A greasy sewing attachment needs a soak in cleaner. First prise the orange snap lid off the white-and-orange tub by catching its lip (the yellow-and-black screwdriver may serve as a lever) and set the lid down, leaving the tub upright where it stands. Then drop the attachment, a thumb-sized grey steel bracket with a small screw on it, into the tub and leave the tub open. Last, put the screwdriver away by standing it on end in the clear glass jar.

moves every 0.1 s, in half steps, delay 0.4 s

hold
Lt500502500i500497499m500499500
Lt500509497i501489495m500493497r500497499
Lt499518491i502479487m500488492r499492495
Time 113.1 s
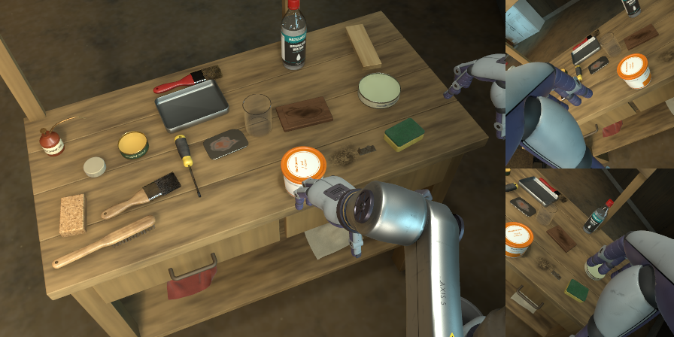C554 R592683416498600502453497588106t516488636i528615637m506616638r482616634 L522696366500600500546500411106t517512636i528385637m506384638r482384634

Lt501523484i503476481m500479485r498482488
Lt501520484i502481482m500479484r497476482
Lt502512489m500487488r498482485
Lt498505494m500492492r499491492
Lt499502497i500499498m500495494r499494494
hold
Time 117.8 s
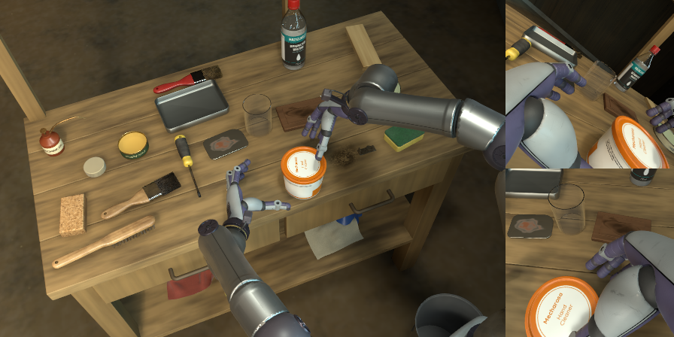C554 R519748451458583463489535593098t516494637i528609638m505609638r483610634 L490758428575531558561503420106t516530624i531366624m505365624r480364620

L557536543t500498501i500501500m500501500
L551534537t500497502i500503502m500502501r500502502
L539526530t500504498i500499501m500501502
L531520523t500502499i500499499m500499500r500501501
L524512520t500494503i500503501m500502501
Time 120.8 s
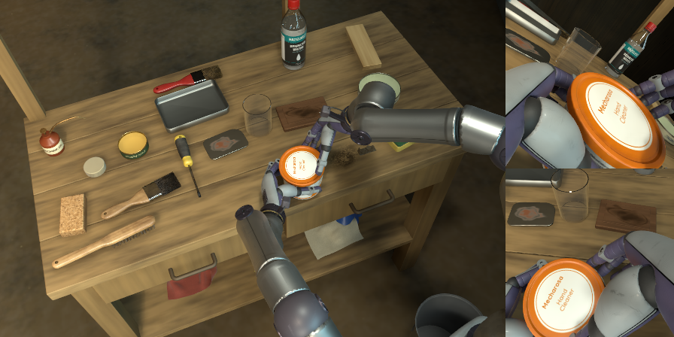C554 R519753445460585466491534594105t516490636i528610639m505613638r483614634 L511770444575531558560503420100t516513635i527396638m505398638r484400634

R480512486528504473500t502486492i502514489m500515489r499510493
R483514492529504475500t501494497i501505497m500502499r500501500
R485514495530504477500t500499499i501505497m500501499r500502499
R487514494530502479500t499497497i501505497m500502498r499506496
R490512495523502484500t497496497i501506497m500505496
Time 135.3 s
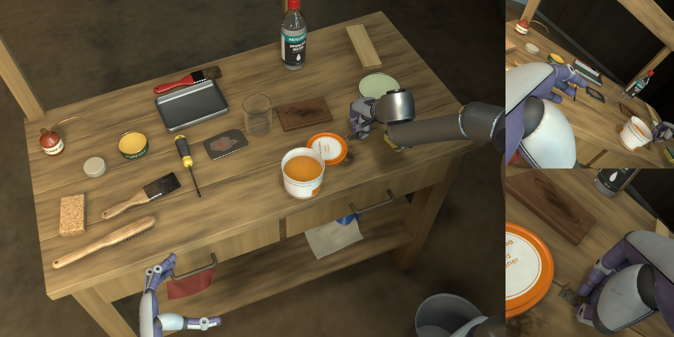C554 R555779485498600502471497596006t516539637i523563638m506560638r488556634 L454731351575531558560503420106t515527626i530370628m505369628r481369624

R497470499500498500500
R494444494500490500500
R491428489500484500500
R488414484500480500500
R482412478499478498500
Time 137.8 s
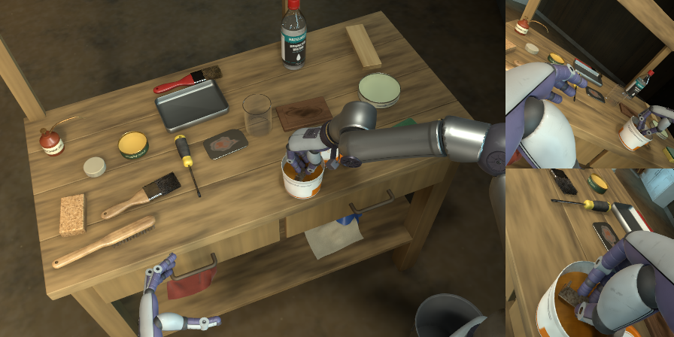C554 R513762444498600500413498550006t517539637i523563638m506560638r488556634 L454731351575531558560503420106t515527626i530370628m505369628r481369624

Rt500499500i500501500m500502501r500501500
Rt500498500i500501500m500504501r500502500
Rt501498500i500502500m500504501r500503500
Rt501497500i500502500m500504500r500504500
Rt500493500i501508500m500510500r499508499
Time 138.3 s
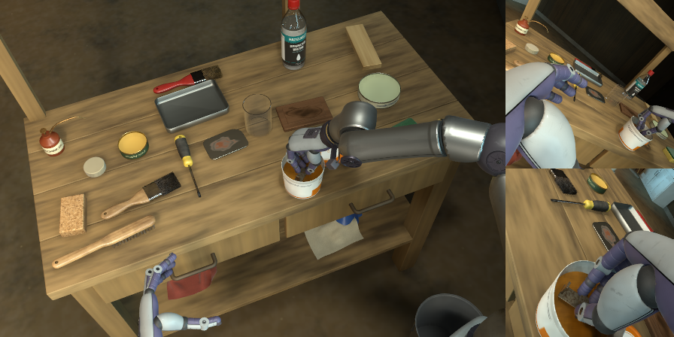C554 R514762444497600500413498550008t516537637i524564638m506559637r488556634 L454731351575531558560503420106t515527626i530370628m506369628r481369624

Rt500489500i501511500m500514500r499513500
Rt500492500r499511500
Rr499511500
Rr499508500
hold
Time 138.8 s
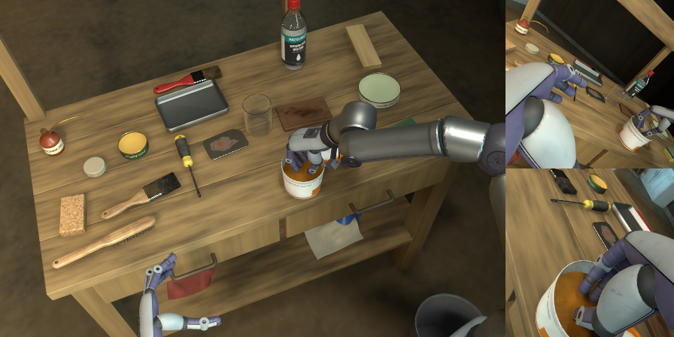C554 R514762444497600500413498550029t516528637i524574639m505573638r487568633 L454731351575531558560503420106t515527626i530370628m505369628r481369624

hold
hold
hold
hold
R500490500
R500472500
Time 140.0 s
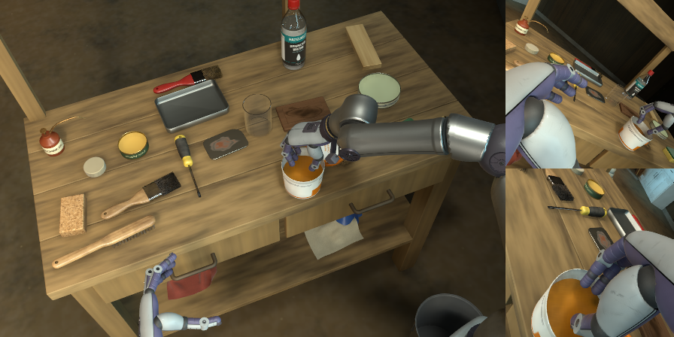C554 R511753444497600502413496549034t517526637i525577639m505577638r486578634 L454731351575531558560503420106t515527626i530370628m506369628r481369624

R404522489520480506500t500501500m500499500r500499500
R401526488520480506500
R406528488519480507500t500502500i500499500
R406534485518478506500t500501500m500499500r500499500
R408536484518480506500t500502500i500498500m500499500r500499500
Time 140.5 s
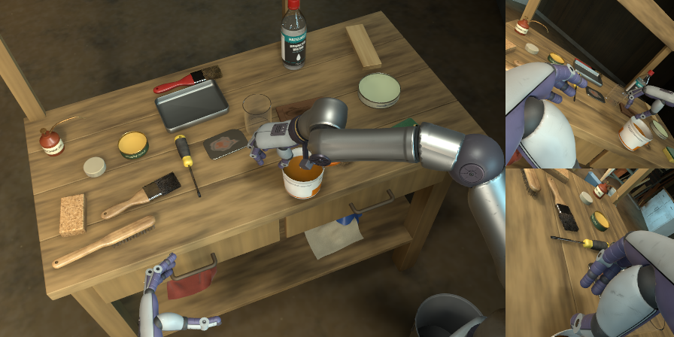C554 R488753442492598517406487530034t517526637i525577639m506577638r486577634 L454731351575531558560503420106t515527626i530370628m506369628r481369624

R409540486519480507500t500501500m500499500r500499500
R413536488519480507500t500502500i500498500m500498500r500498500
R414532490518480506500t500501500
R428526493515484505500m500499500
R446522496511488503500
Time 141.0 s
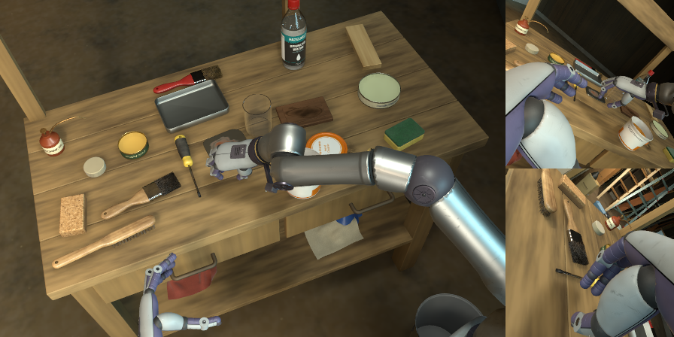C554 R462762439483594530403479509030t517528637i525575639m505575638r486576634 L454731351575531558560503420106t515527626i530370628m506369628r481369624

R468512498507492503500 L502500499
R485506498
hold
hold
hold
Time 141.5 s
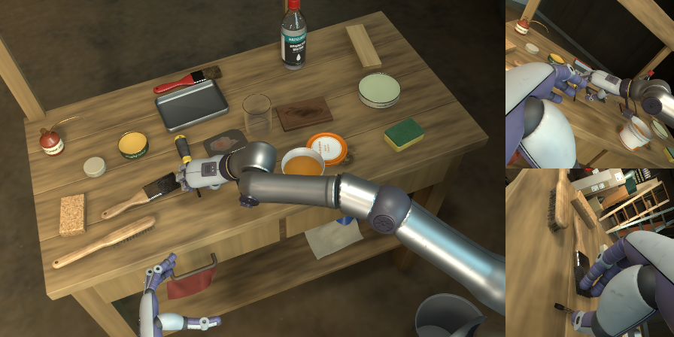C554 R445768438475589538403476493028t517529637i524574638m505574638r486574633 L454732351575531558560503420106t515527626i530370628m506369628r481369624

hold
R497510511503500501500t500501500i500499500m500499500r500499500
R494520520506500501500t500503500i500497500m500498500r500498500
R491528527508500502500t500505499i500495499
R492530529509500504500t500502500i500498500m500498500
R493530528509500504500r500499500
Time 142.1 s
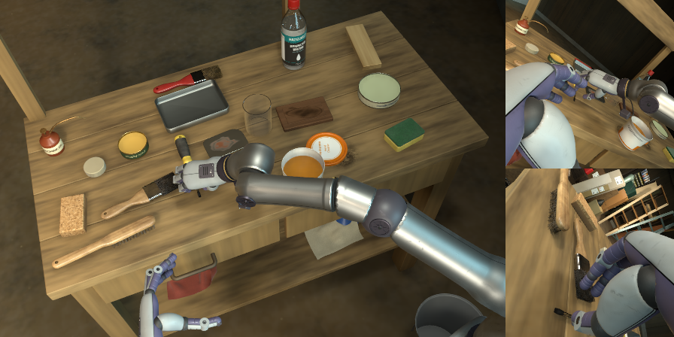C554 R444769439474588539403475493028t517529637i524574638m505574638r486574633 L454731351575531558560503420106t515527626i530370628m506369628r481369624

R492526521507500503500i500501500
R492520514504500502500
R495518510503500501500t500503500i500496500m500497500r500498500
R498510504t500506500i499494500m500495500r500496500
R500506500m500495500r500496500
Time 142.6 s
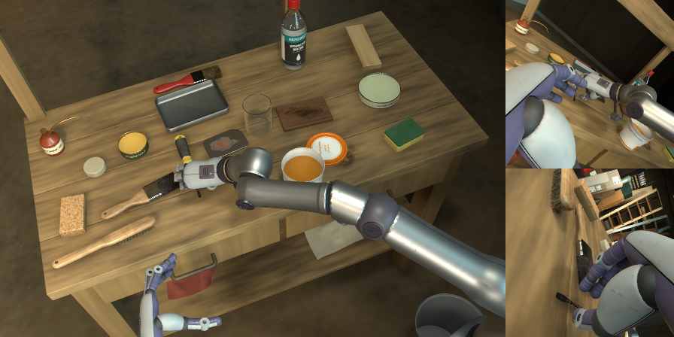C554 R442776446472585545404474491022t517532637i524571638m506571638r486572633 L454731351575531558560503420106t515527626i530370628m505369628r481369624

R500504500t500505500i499494500m500495500r500496500
Rt501505500i499494500m500495500r500496500
Rt501505500i499494500m500495500r500496500
R500502500t501505500i499494500m500495500r500496500
Rt501505500m500495500r500496500
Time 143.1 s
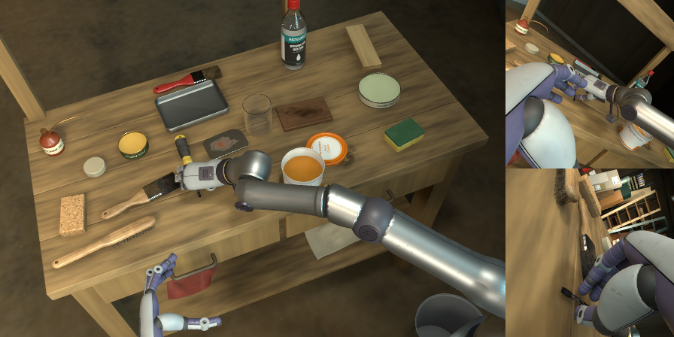C554 R441779447472584546404473490011t516537637i524564638m506566638r487568633 L454731351575531558560503420106t515527626i530370628m505369628r481369624

Rt501500500i500499499m500495500r500496500
Rt501507497i500495497m500499499r501491500
Rt501508497i500494498
Rt501507497
R502500492497500499500t501506499r500497500
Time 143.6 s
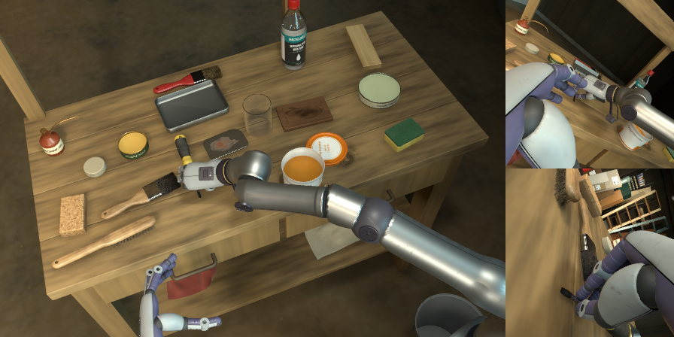C554 R441779447472584546404473490000t516542638i523559639m506558638r487561633 L454731351575531558560503420106t515527626i530370628m505369628r481369624

R507500481494502499500t502506499m500499500
R513498468488502496500i499494498
R516498457480502494500t502506498
R520500448474504492500t502506498i499493498
R524502443473506491500
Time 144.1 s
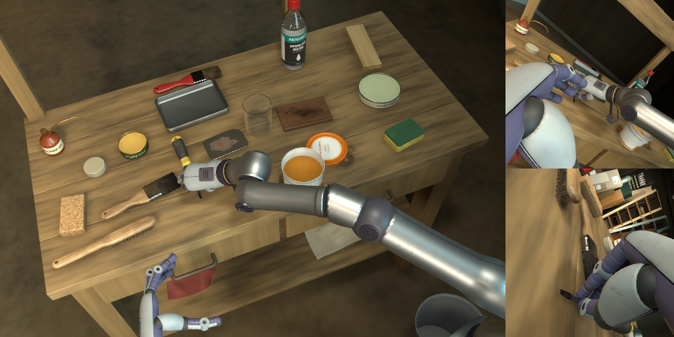C554 R442779445473585545404474492000t515545636i523558639m506558637r488553634 L454731351575531558560503420106t515527626i530370628m505369628r481369624

R525504442474512492500t502505499
R525506442477516493500
R521508447482520494500
R516510450488524496500t502504499m500498500
R514510454492528498500t502505498m500497499r500504500
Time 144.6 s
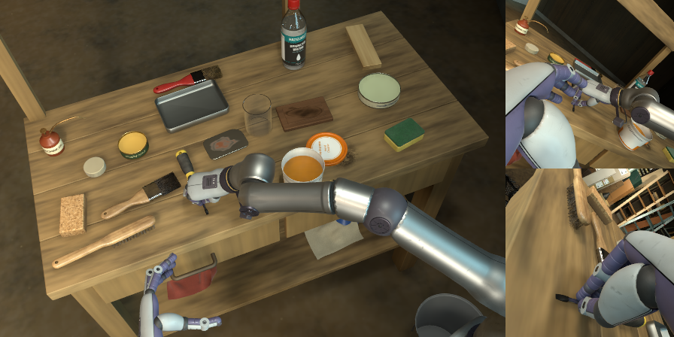C554 R448779431480594527402479502000t515546636i523555638m505557637r488553634 L454731351575531558560503420106t515527626i530370628m505369628r481369624

R515510451493530500500i500495498r500500501
R515508456493534500500t502508497m500496499r500499500
R511506465494536499500t502504499i500497498m500495498
R505502478497534499500t502504499r500503500
R503502486498528501500t502505499
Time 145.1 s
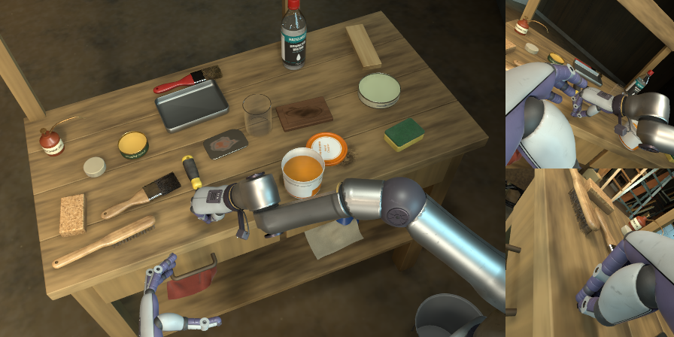C554 R453779417488597521405482527000t515548636i523554638m505561638r488555634 L454731351575531558560503420106t515527626i530370628m505369628r481369624

R503500493500518500500t502506498i500496499m500497499
R502500496500508500500t502507497i500495498r500501500
Rt502508497i499494498m500496498
Rt503509497i499493497
R498500501t503510496
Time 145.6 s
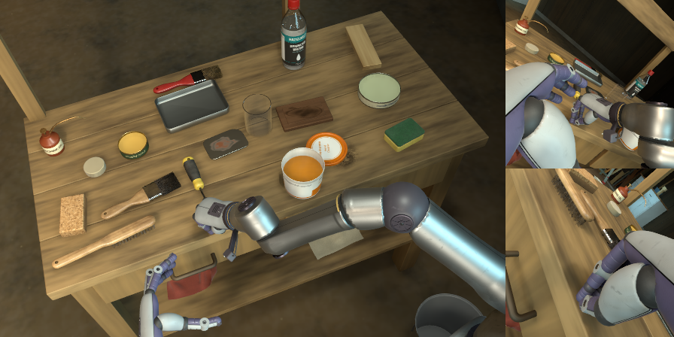C554 R455780411493598521416483552000t515549636i523555638m505558638r488556634 L454731351575531558560503420106t515527626i530370628m506369628r481369624

Rt502507498i500495498
R499496503t502504499i500497499m500498499r500501500
R498480508502498499500t502497500i500503500m500503500r499506500
R497466518503494501500t502496501i500504500m500502500r500505500
R493468528506484501500t501488501i501513501m500508500r499508499
R491482536507474500500t501483501i502518501m500513500r499509499
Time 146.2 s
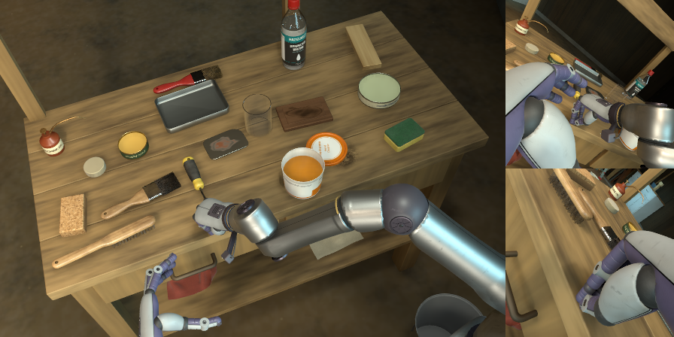C554 R455780411493598520417483553000t515549635i523554637m506558638r488556634 L454731351575531558560503420106t515527626i530370628m505369628r481369624

R489492540510468501500i501513500r499510500
R490498541510466501500r499508500
R490502541510466501500
R490502537510468501500r500502500
R491502536510470501500
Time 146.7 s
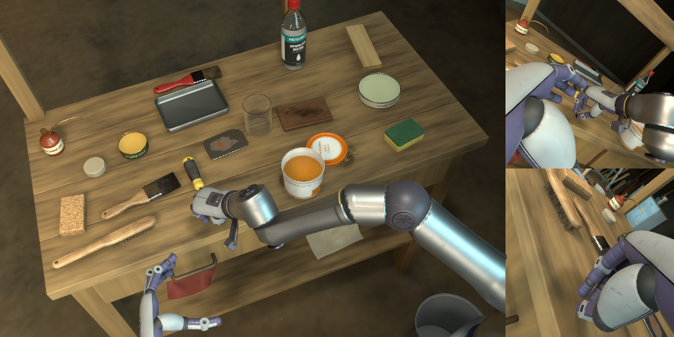C554 R453773418490597524410481539017t517536637i524570639m505569638r487567633 L454731351575531558560503420106t515527626i530370628m506369628r481369624

R491502536510472501500
R491504536509472499500
R490504534509472499500t500501500i500499500m500499500r500499500
R490510525507476500500t500503500
R493516519506484501500t499500500i500500501r500500501
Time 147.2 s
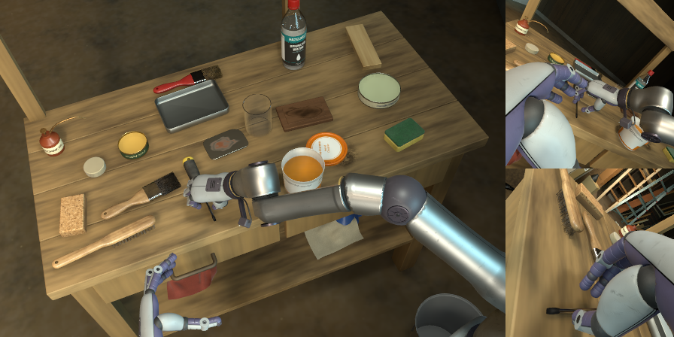C554 R450774430481594529403478507026t517530637i524573638m506573638r486573634 L454731351575531558560503420106t515527626i530370628m506369628r481369624

R493522516506492501500t500503500i500498500m500499500r500499500
R494524513t500499500i500499500
R495518508t500504500i499494499m500495500r501494500
R499510503t500504500
Ri500495500m500495500r500495500
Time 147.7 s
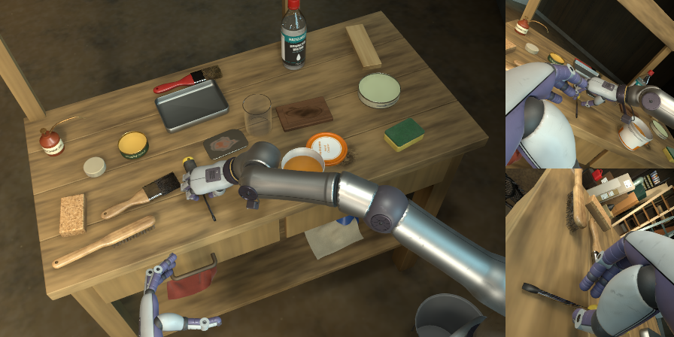C554 R448777437475592530403477488024t517532637i524572638m505572638r486573634 L454731351575531558560503420106t515527626i530370628m505369628r481369624

Rt501503500i500496500m500495500r500499500
Rt500503500i500496500m500495500
Rt500503500i500496500m500495500
Rt500504500i500496500m500495500
Rt500504500i500496500m500495500
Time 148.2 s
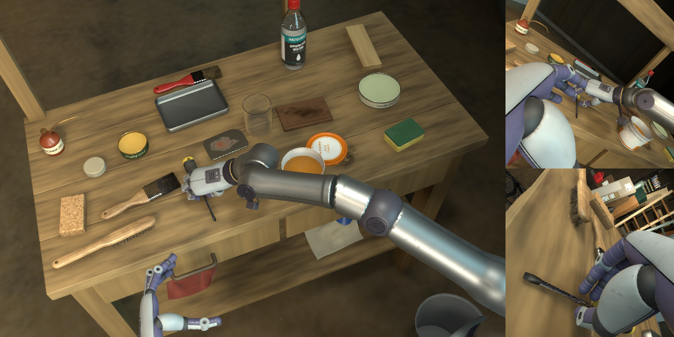C554 R447779438474591531403477487013t516536636i524566638m506566638r487568634 L454731351575531558560503420106t515527626i530370628m505369628r481369624

Rt500502500i500496500m500495500
Rt500499500i500496500m500500499
Rt501506498i500498499m500498498r500498499
R507506500499506498500t501507498
R510508494501510497500t501508498i500499499m500497499r500499500
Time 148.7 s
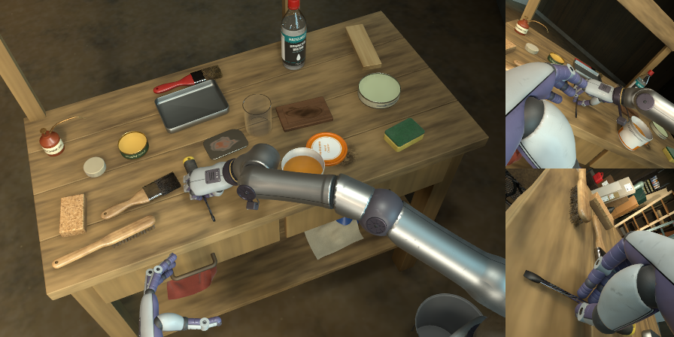C554 R447779438474591531404477487003t516540637i523560638m506560638r487568634 L454731351575531558560503420106t515527626i530370628m506369628r481369624

R514508492500514496500i500497499
R512508488499516494500r500498499
R512508488500516496500i500497499m500496499
R509508488498514497500r500497499
R509508488498514497500r500499500
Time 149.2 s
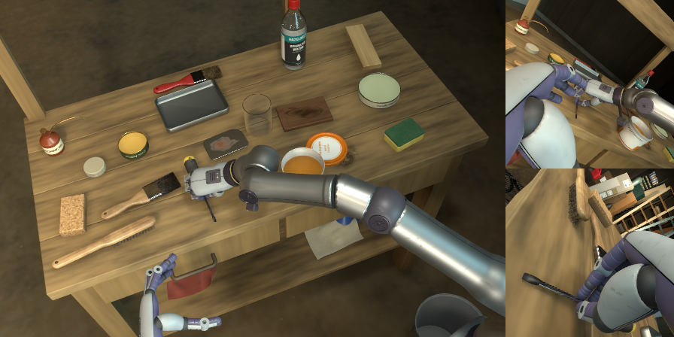C554 R448779438476591533403478491001t516542636i523559637m506560638r487570634 L454731351575531558560503420106t515527626i530370628m505369628r481369624

R508508486500516496500
R513508483500518496500i500498499r500498499
R517508478498524497500
R521508473498526497500
R525508468498528497500
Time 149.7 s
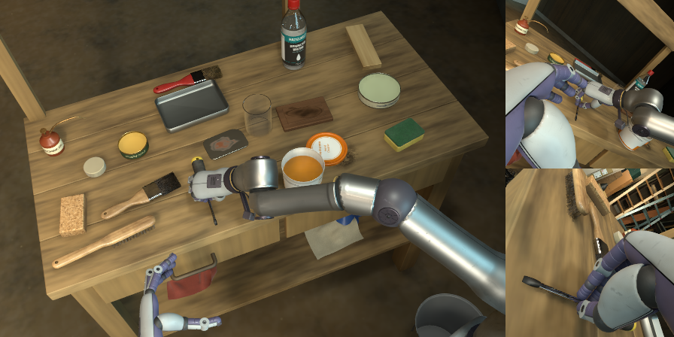C554 R451779436484592536402481505000t516542636i523558637m506560639r487570634 L454731351575531558560503420106t515527626i530370628m506369628r481369624

R528506466499526498500
R528506466499522498500
R524504466499518498500m500496498r500499500
R522504470499512498500
R516504481499506498500
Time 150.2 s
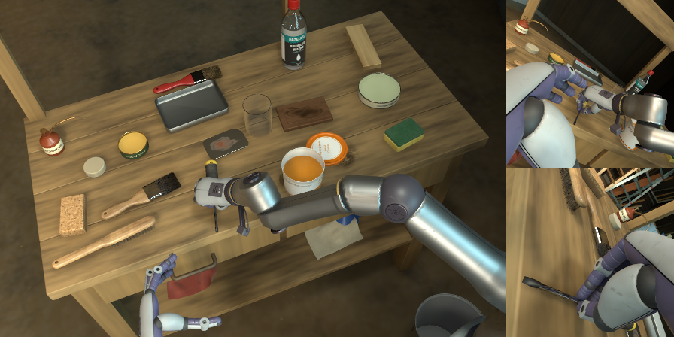C554 R456779430494592539405483526000t515542636i523558637m506560639r487570634 L454731351575531558560503420106t515527626i530370628m505369628r481369624

hold
hold
Rt502504499r500499500
Rt501502500i500499500m500498500
Rt500499500i500501500m500501500r500501500
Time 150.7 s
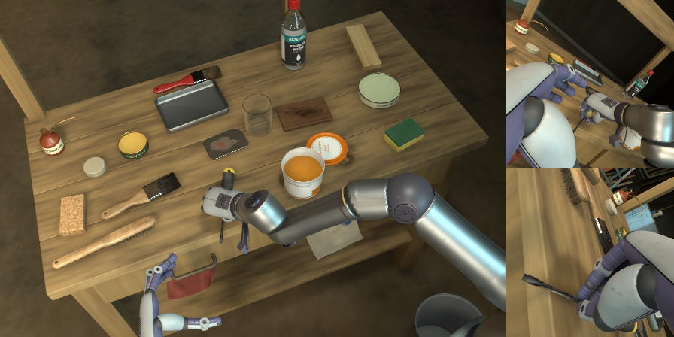C554 R462779423499592540409483537000t516543636i523558637m506560638r487569634 L454731351575531558560503420106t515527626i530370628m506369628r481369624

Rt500499500i500501500
Rt500498500i500502500m500502500r500502500
Rt500497500i500502500m500503500r500503500
Rt500496500i500504500m500504500r500505500
Rt501490500i501510500m500511499r499508500
Rt501486500i501515500m500517499r499515500
Rm500515499r499510500
Rt501489501m500506500r500504500
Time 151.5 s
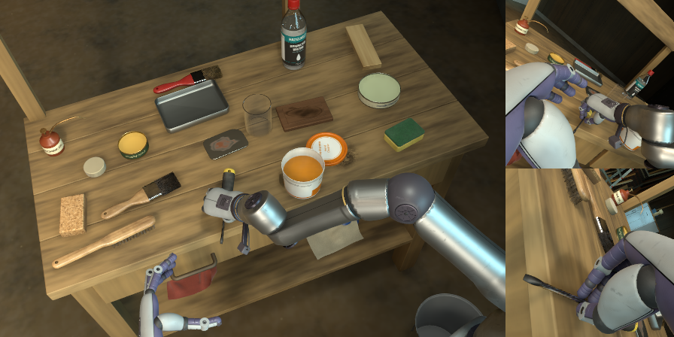C554 R462779423500592539409484537007t515539636i523562637m506563638r486572634 L454731351575531558560503420106t515527626i530370628m505369628r481369624

Rt502492501r500498500
Rt502491501i500502500m500499500
R501494502t502486500i501507500m500505500r500503500
R501482506t502490501i500503500m500501500r500499500
R501472516497496499500t501490500i501506500m500506500r500504500
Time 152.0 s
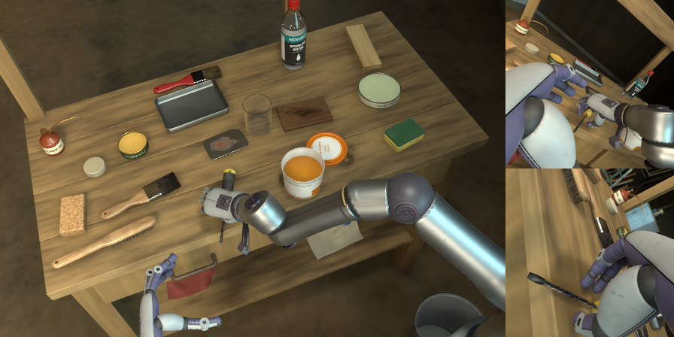C554 R462779423500592539409484537034t515527636i525576638m506578638r485584634 L454731351575531558560503420106t515527626i530370628m505369628r481369624

R500470526496492498500t500500501i500503500m500503500r500502500
R501476539496486493500t499498500i501507500m500508500r499507500
R503480550496478490500t499503500i500503500m500503500r500501500
R506486555494474490500t499498500i500505500m500505500r500504500
R505490553494472490500t499500500i500501500m500501500r500500499
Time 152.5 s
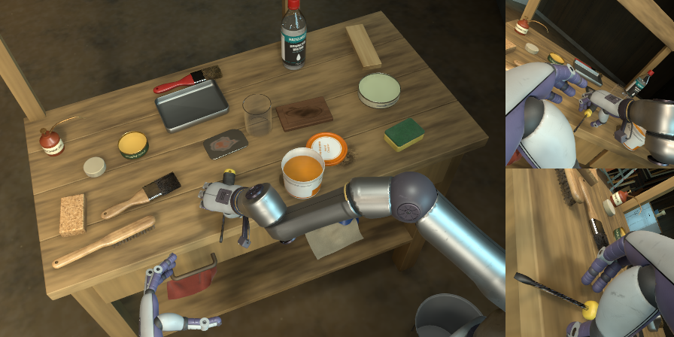C554 R462774426500593538407485535053t517514637i525583638m505583638r485586634 L454731351575531558560503420106t515527626i530370628m506369628r481369624

R502492541495476491500t500497500i500503500m500503500r500503500
R501496525496482493500m500502500
R500498512498490497500
hold
hold
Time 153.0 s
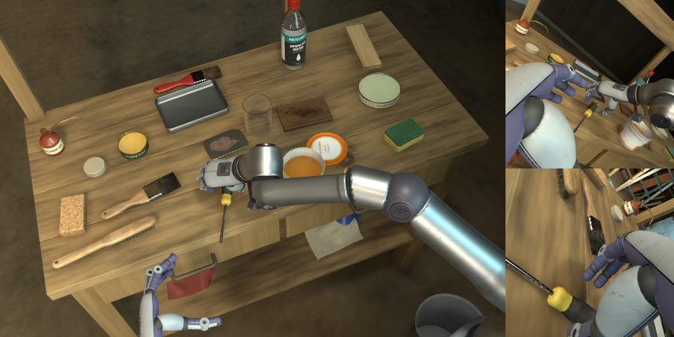C554 R463770439500595532401495514058t516514637i526588638m505589638r485589633 L454732351575531558560503420106t515527626i530370628m506369628r481369624

R505510504502502499500t500501500i500499500m500499500r500499500
R507522507t500504500i500498500r500498500
R504528510500502500500t501512499i499494500m500497500
R500528507t500502500i500499500m500499500r500497500
R498526508t500506500i500496500m500497500r500498500
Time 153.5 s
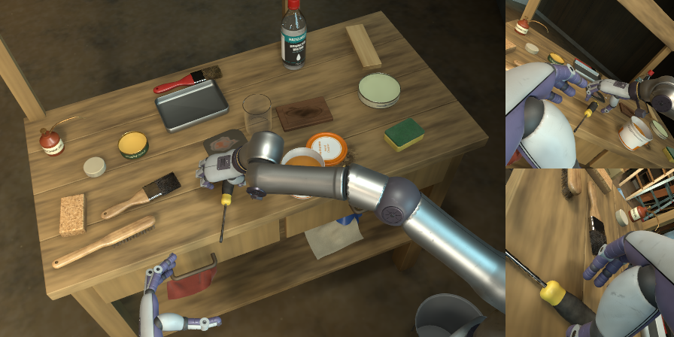C554 R463771441500595532401497510061t516513637i526590638m505590638r485591634 L454731351575531558560503420106t515527626i530370628m505369628r481369624

R498520508t500496500i500501500m500499500
R499510506t500497500
R501504502
hold
R500500500t500503500i500498500m500497500r500497500
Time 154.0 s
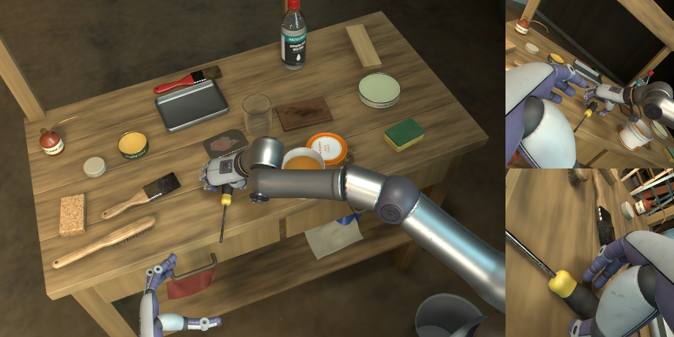C554 R463778444500595532401497511050t517520637i526585638m505587638r485588634 L454732351575531558560503420106t515527626i530370628m505369628r481369624

Rt500505500i500496500m500495500r500495500
Ri500496500r500495500
Rt500504500i500496500m500495500r500495500
Rt500504500i500496500m500495500r500495500
Ri500496500m500495500r500495500
